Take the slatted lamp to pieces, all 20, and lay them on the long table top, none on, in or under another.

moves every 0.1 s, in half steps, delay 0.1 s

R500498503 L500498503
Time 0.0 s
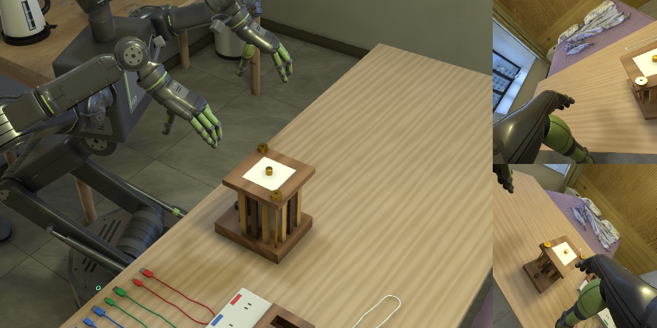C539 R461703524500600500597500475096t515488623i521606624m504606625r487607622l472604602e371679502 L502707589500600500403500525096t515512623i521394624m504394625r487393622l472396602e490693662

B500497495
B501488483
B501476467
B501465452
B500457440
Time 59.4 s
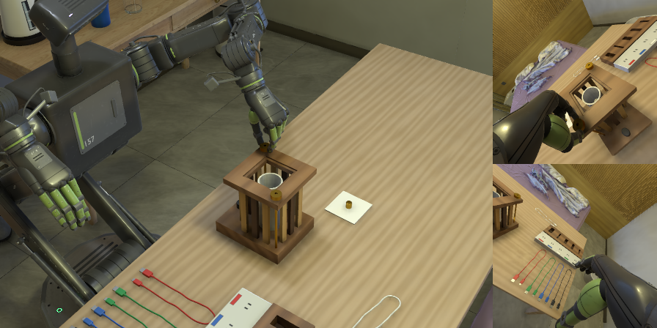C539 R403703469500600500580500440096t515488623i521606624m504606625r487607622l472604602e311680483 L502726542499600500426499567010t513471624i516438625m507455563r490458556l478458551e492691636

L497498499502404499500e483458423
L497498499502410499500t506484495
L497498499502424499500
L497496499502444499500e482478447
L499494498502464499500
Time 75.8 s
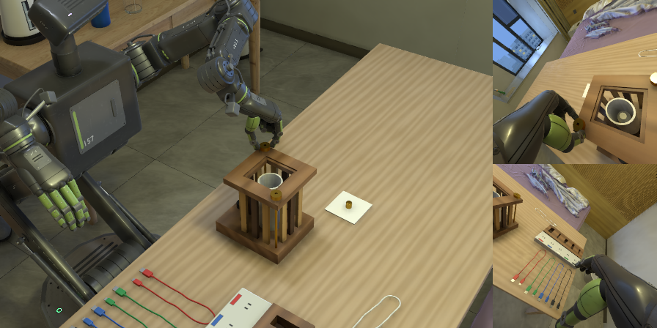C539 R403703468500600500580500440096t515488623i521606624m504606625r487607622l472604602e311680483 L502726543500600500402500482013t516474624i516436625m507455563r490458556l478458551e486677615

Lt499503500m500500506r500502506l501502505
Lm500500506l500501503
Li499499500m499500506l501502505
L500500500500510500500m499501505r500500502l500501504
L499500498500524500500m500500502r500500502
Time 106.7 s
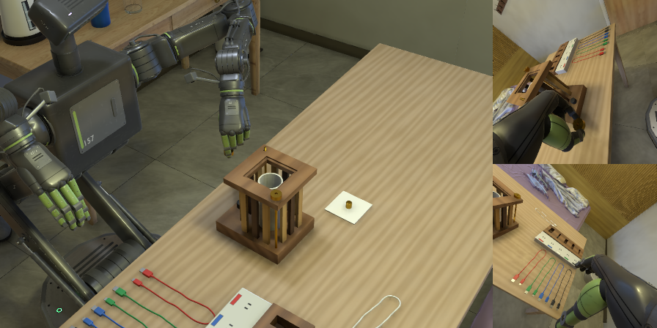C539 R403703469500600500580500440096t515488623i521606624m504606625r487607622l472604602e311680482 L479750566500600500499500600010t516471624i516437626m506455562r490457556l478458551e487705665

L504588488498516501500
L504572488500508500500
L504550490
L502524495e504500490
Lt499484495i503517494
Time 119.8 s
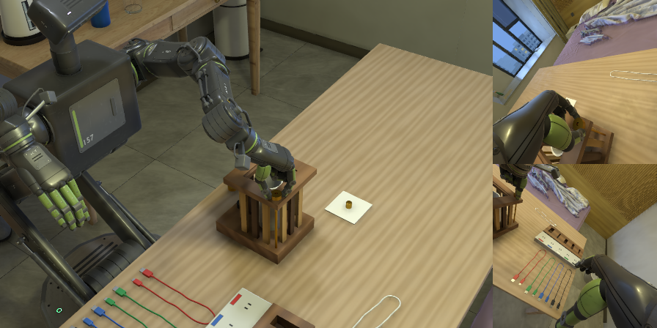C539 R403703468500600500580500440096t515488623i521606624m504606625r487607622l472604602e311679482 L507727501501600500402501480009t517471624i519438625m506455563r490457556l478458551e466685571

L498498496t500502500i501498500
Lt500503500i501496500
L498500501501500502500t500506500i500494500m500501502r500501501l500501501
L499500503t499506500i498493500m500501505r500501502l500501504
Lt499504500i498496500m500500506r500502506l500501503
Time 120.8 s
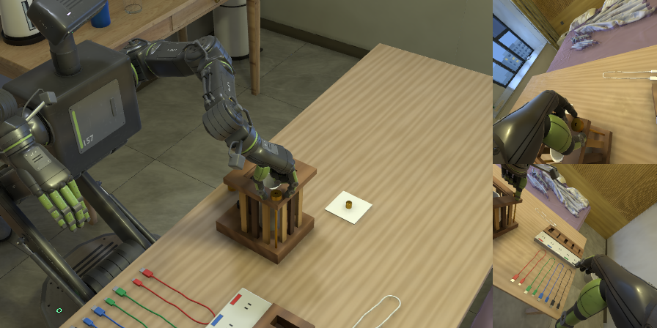C539 R403703468500600500580500440096t515488623i521606624m504606625r487607622l472604602e311679482 L507727500500600501400500499021t516478624i515429625m506456573r490461563l479461558e469686574

L499496503499604503500r500499502l500500501
L497498503501608502500
L499498503498606501500m500500501e546530559
L501498502498602501500
L501498502498598501500r500500501
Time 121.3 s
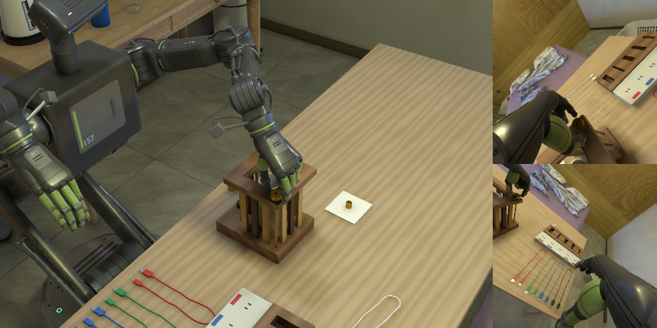C539 R403703468500600500580500440096t515488623i521606624m504606625r487607622l472604602e311680482 L507727500500600501441499581020t516478624i515429625m506457574r490460565l478461560e485689594

L501500502498596501500
L501498502498592501500
L499498503500584500500
L499498503500572500500
L499498503500554500500
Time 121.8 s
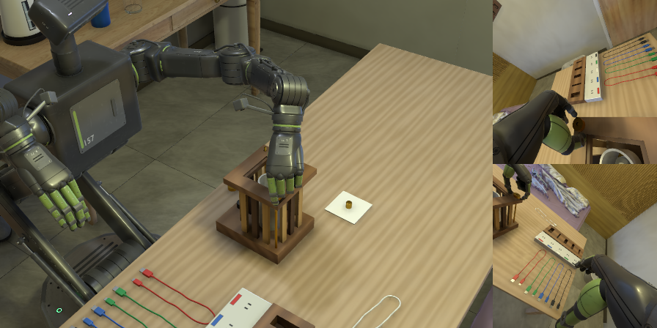C539 R403703468500600500580500440096t515488623i521606624m504606625r487607622l472604602e311680482 L507727500500600500520500598020t516478624i515429625m507457574r490460566l478461560e487700590

L499500503500528500500
hold
hold
L500498504t499496500i500504500
hold
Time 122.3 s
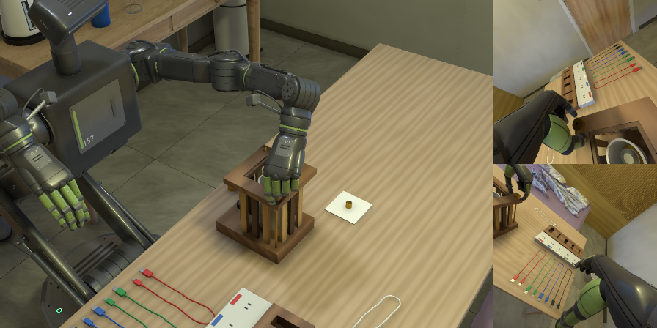C539 R403703468500600500580500440096t515488623i521606624m504606625r487607622l472604602e311680482 L507727500500600500538500593020t516478624i515429625m507457574r490460566l478461560e481699581

Lt500496500i500504500
Lt500496500i500504500
Li500504500
Lt500497500i500504500
Lt500501500i500504500
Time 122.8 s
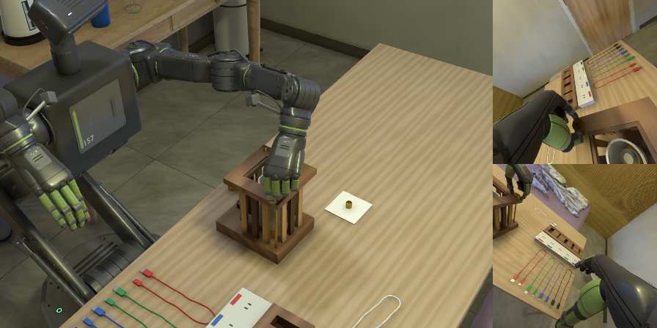C539 R403703468500600500580500440096t515488623i521606624m504606625r487607622l472604602e311680482 L507727500500600501538500593012t515472624i515435625m507457574r490460566l478461560e481699581

Lt500496499i500504499m500500499
Lt501490497i501509497m500500497r500500498l501500498
Lt501484495i502514495r500500497
L500496504500488500500t501485496m500500497r500500497l501500497
L500496504500464500500t501485496i502514496m500500497r500500497e534498551
L500496504497442499500m500500497r500500497l501500497
L500496504497424499500m500500497r500500497
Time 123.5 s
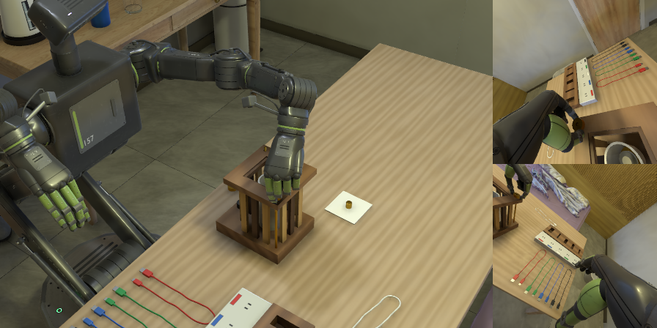C539 R403703468500600500580500440096t515488623i521606624m504606625r487607622l472604602e311679482 L507727500500600501526499596009t515471624i515437625m507456570r490460563l479461557e485700586

L499498503500412500500
L498496501500406500500t502486496m500500497r500499497l500500498e496454521
L498496501498404501500
L499498503498400501500m500500497l500499498
L500498500498394501500m500500497r500499498e459458452
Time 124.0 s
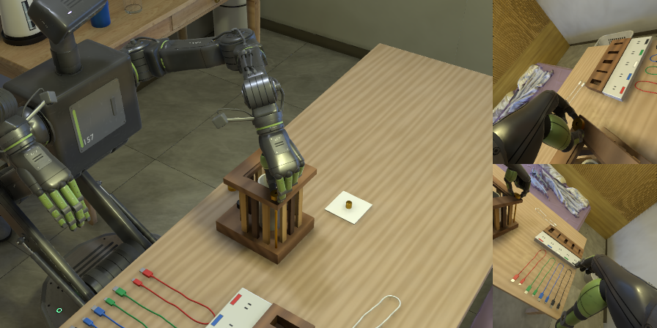C539 R403703468500600500580500440096t515488623i521606624m504606625r487607622l472604602e311679482 L507727500500600501449500586009t514471624i515437625m507456566r490460559l479461553e487691596

L500496500500392500500
L500496500500392500500m500499498l500499499
L500496500500400500500t503485496r499499499
L498496501500412500500e435530410
L498498501500438500500t502492498i501506498
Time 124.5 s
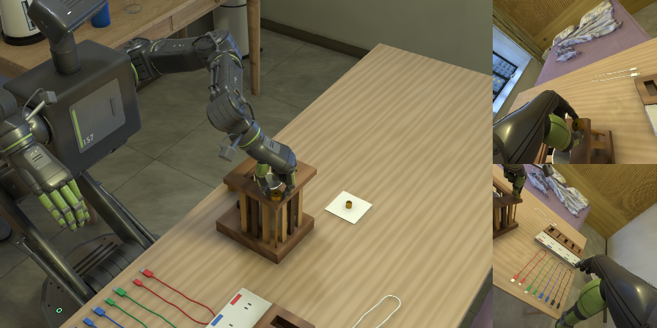C539 R403703468500600500580500440096t515488623i521606624m504606625r487607622l472604602e311679482 L507727500500600500400500507010t513472624i515438625m507456563r490459557l479459552e474686579

L499498503501470502500t501500500i500499500m500501501r501501500
L499498503t501502500i500498500
Lt502504500i500496500
Lt502506500i500493500m500500503r500501502l500501502
Lt502505500m500500506r499501504l501503503
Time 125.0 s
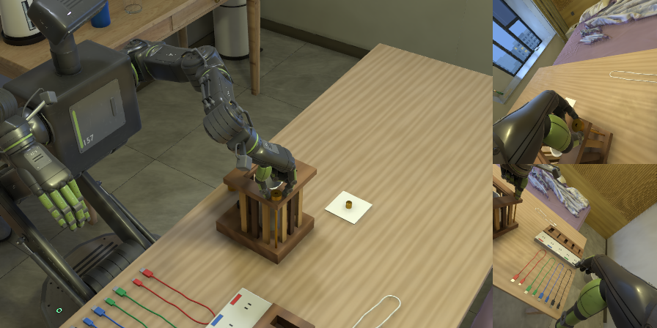C539 R403703468500600500580500440096t515488623i521606624m504606625r487607622l472604602e311679482 L507727500500600500402500479014t513474624i515435625m507456563r491459557l479459551e467690570

L497498503500500500500t501502500m500500506r499499505l500501505
Lm499500506r500500505
L499498503500516500500m499500505r500500504l500500502
L499498503500544500500r500500504l500500502
L502498506500572500500m500500502r500500502
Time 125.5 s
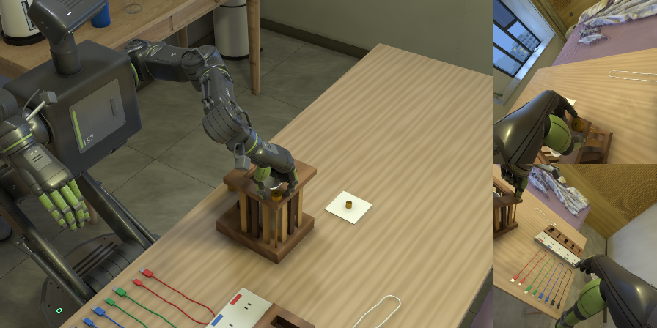C539 R403703468500600500580500440096t515488623i521606624m504606625r487607622l472604602e311679482 L507727500500600500401500484020t514478624i515429625m506457572r490460563l478461557e468689571

L502498506498594501500r500500502l500500502
L500498504499606503500m500500501
L496498502501608502500t501500500
L498498501498606501500
L501498502498600501500e528534536
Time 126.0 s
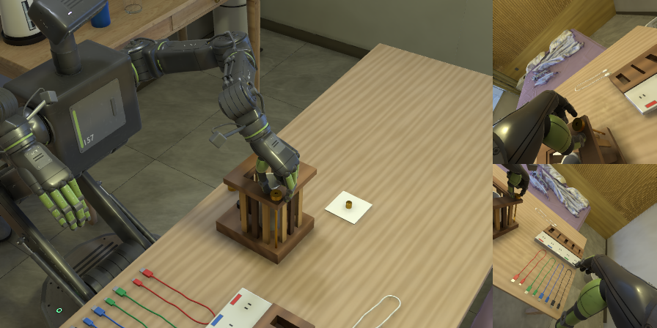C539 R403703468500600500580500440096t515488623i521606624m504606625r487607622l472604602e311679482 L507727500500600501423499564020t514478624i515428625m506457574r490460566l478461559e485692592

L502498504498598501500
L501496502498594501500
L501498502498592501500
L501498502498582501500
L499500503500570500500
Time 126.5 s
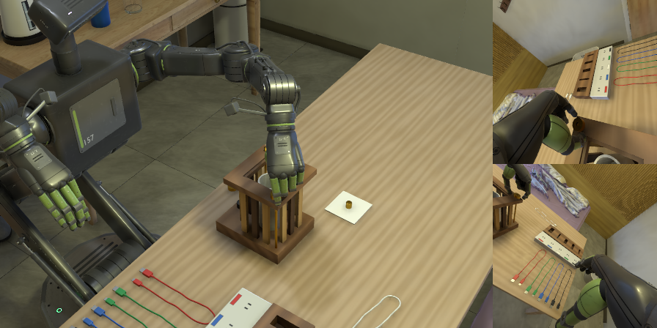C539 R403703468500600500580500440096t515488623i521606624m504606625r487607622l472604602e311680482 L507727500500600500502500600020t515478624i515428625m506457574r490460566l478461559e488701592

L499498503500550500500
hold
L500498504499504498500
hold
Lt500496500i500505500
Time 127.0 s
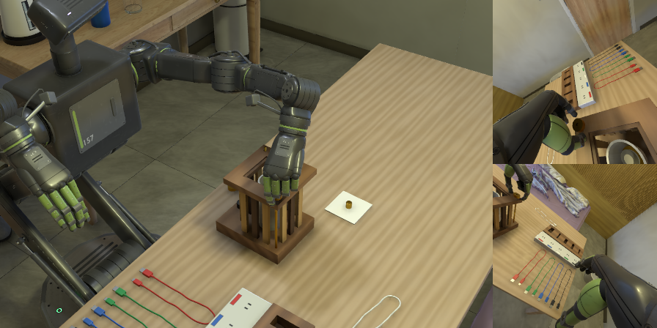C539 R403703468500600500580500440096t515488623i521606624m504606625r487607622l472604602e311679482 L507727500500600500538500593020t515478624i515428625m506457574r490460566l478461559e482700582

L499496503
L498496501t500496500i500505500
Lt500497500i500505500
Lt500497500i500505500
Lt500502500i500505500
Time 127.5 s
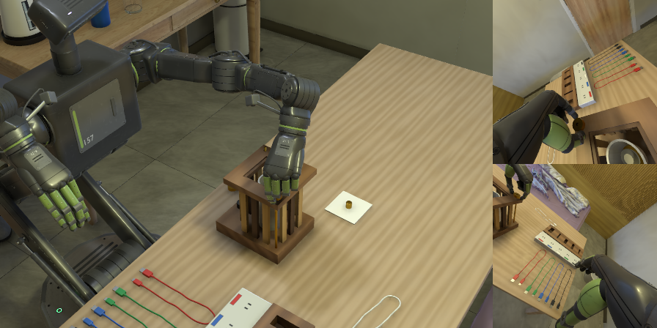C539 R403703468500600500580500440096t515488623i521606624m504606625r487607622l472604602e311680482 L507727500500600500537500593014t515474624i515434625m506457574r490460566l478461559e482700582

Lt500498500i500503499
Lt500492498i501508497m500500498r500499498l501500499
Lt501487497i502513496m500500497r500500497l501500497
Lt501487497i502513496m500500497
L500498504500484500500t501487497i502514496m500500497r500500497l501500497
L500496504500460500500t501487497m500500497r500500497l500500498
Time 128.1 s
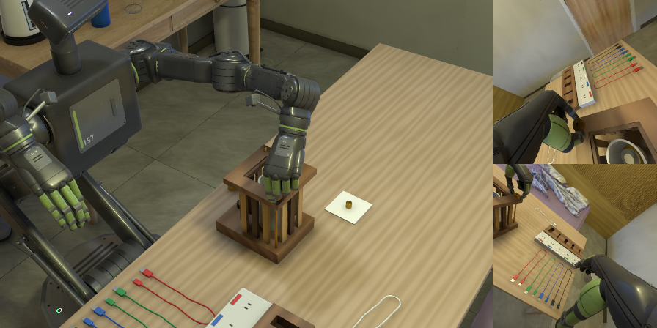C539 R403703468500600500580500440096t515488623i521606624m504606625r487607622l472604602e311679482 L507727500500600500537500593011t515472624i515437625m506457572r490460564l479461557e482700582

L500498504500438500500t501486496i502514495m500500497r500500497l500500498e537498563
L500498504500420500500t502485496i502515495m500500497r500500497l500500498
L500498504498410501500m500500497l500499498
L499498503498406501500t503486496m500500497r500499497l500499498
L499498503500404500500e486456497
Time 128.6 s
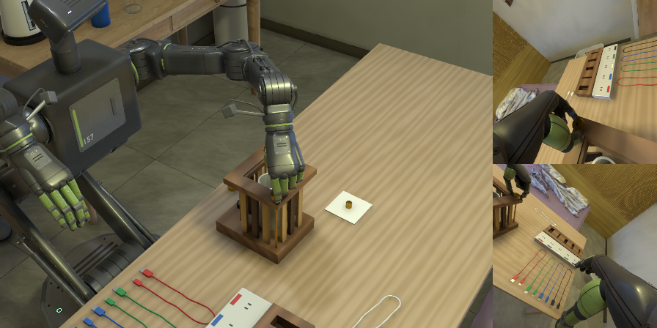C539 R403703468500600500580500440096t515488623i521606624m504606625r487607622l472604602e310679482 L507727500500600501479499598010t514472624i515437625m506456567r490460559l479460553e489699595

L499498503500400500500m500500497l500499499
L499498503500396500500m500499498r499499499l500499499
L498498501500392500500e445470430
L498498501500392500500
L498496501499402498500t504486496m500499499r500499499l500499499
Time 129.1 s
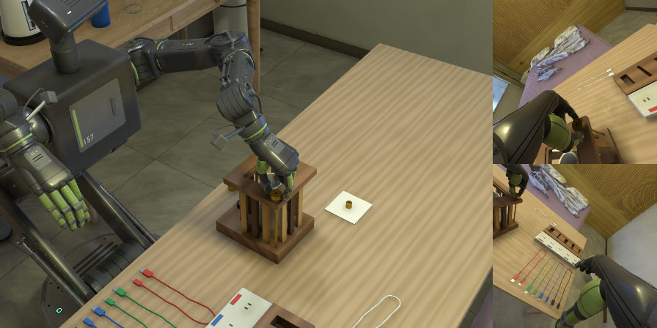C539 R403703468500600500580500440096t515488623i521606624m504606625r487607622l472604602e311679482 L507727500499600500408499540010t513472624i515438625m506456563r490459557l478459551e481689587

L498496501502416499500e431520411
L498498501502446499500
L498498501500478500500
L497498503t506485496i502513496r500499500
hold
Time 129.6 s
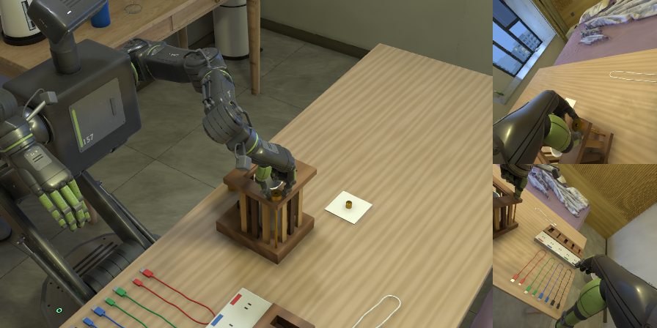C539 R403703468500600500580500440096t515488623i521606624m504606625r487607622l472604602e311679482 L507727500501600500402501479011t513472624i515438625m506455562r490458556l478458551e468691570

L498498501t506486497i502512496
Lt504491498i501508498
Lt504493498i501507498
Lt502497499i501503499
Lt499500500i500500499
Lt499503500i500498500
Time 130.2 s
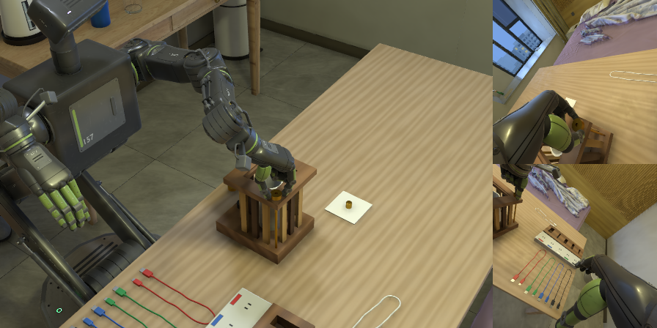C539 R403703468500600500580500440096t515488623i521606624m504606625r487607622l472604602e311679482 L507727500500600500402500479012t515473624i515436625m506455562r490457556l478458550e468691570

Lt499505500i500496500
Lt500506500i500494500m500500502r500501502l500501501
Lt501503500i500494500m500501506r500500504l501502505
Lr500501505l500502504
Li500499500m500500506r500501503l501502505
L500498504500522500500m500500506r500503504l500500503
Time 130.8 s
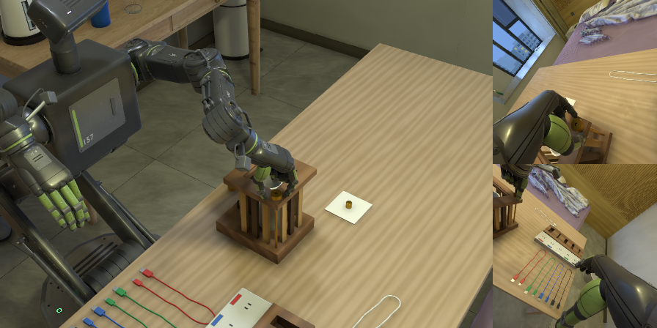C539 R403703468500600500580500440096t515488623i521606624m504606625r487607622l472604602e311679482 L507727500500600500402500479021t515478624i515429625m506456567r490458560l478460554e468691570

L500498504500552500500l500500503
L502496504500578500500m500501504r500501503l500500502
L500496504501596502500m500500502r500500502e561502581
L499498503501606502500m500500501l500500501
L498498501498610501500r500499501l500500501
